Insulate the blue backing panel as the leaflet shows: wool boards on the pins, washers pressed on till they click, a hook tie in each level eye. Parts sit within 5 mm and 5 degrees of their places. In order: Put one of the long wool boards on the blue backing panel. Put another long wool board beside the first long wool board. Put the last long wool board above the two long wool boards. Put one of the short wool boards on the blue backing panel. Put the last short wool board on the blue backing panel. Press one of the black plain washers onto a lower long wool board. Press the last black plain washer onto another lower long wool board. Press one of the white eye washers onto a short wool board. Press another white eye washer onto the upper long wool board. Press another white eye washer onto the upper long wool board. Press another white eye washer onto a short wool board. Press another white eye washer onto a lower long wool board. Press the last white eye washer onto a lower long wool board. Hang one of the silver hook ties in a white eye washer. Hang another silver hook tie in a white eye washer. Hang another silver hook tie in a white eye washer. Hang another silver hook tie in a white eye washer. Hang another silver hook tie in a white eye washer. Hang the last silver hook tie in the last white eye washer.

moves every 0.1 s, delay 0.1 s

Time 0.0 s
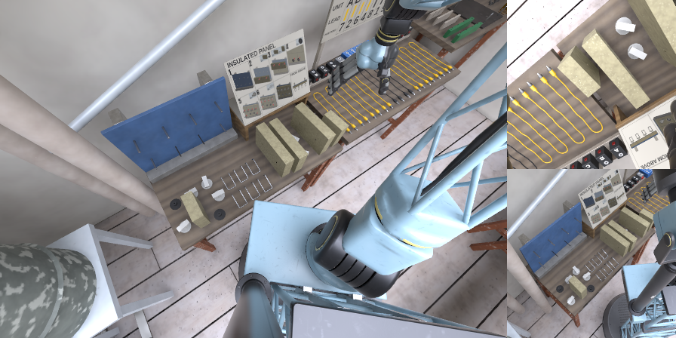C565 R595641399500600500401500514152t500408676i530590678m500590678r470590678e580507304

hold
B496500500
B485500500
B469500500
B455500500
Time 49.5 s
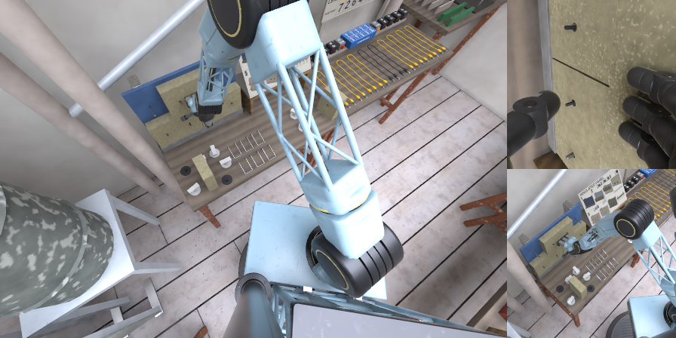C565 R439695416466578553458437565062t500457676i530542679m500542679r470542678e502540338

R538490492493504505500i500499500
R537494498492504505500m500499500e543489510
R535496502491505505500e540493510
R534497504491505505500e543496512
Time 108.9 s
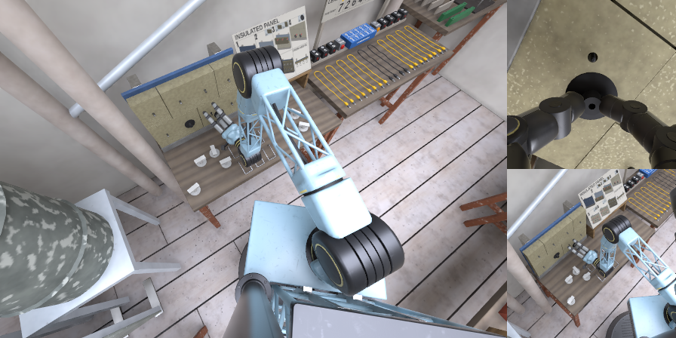C565 R459719426445500584458413473012t500482675i530596676m500517677r470594676e503603371

hold
hold
R493504498
R485508496501499501500
R481511495
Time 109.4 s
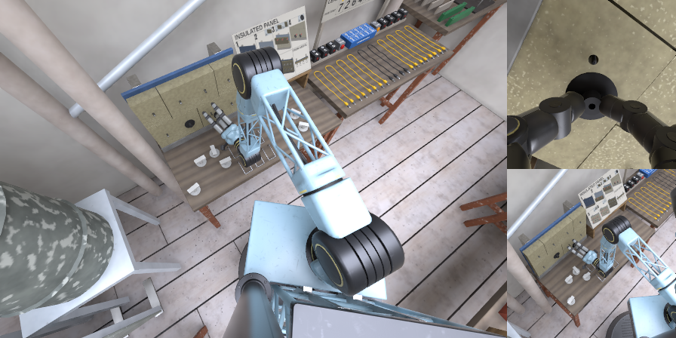C565 R457720426445500584458413472012t500482675i530596676m500517677r470594676e502604371

R483510497501499501500
R487506500
R491503503501499500500
R494500506
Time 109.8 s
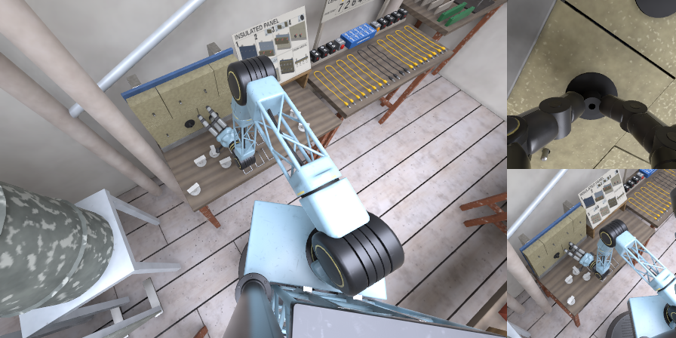C565 R451723425444498583460413471012t500482675i530596676m500517677r470594676e499609370

R496500506
R496499506
R497499505
R498500504
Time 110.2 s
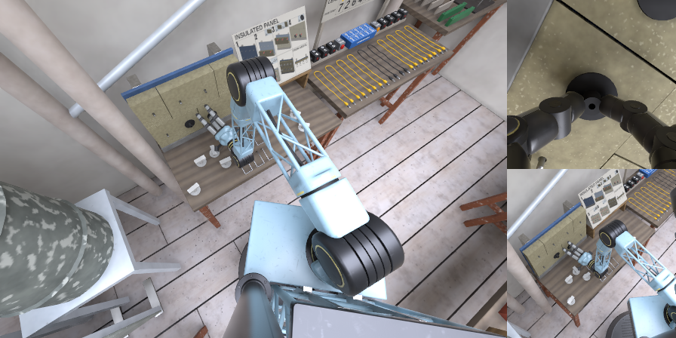C565 R449723428444497583460414470012t500482675i530596676m500517677r470594676e498610370

hold
R500500500
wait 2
R498500502
R496500505
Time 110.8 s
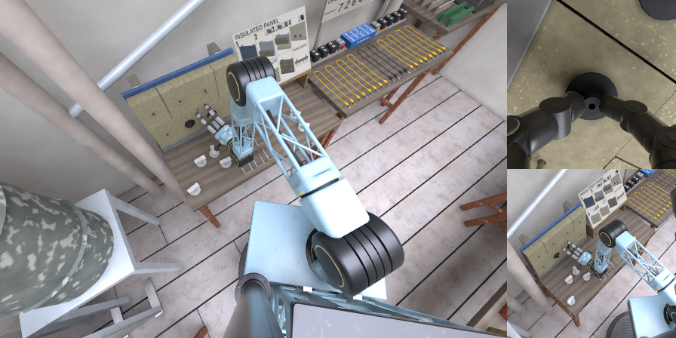C565 R449723429444498583460414470012t500482675i530596676m500517677r470594676e498610370

R495500507
R495500507
R495499507
R494499510
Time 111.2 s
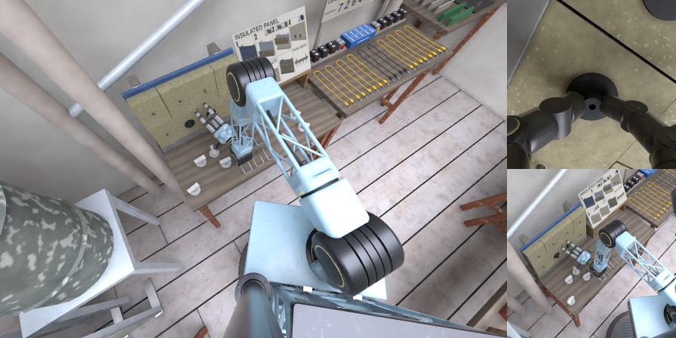C565 R448723431444498583460414470012t500482675i530596676m500517677r470594676e498610370

R494499509t500518493i500499500m500469485
R494499508
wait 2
R496499504t500509497m500484494
R498499501t500501500m500499500
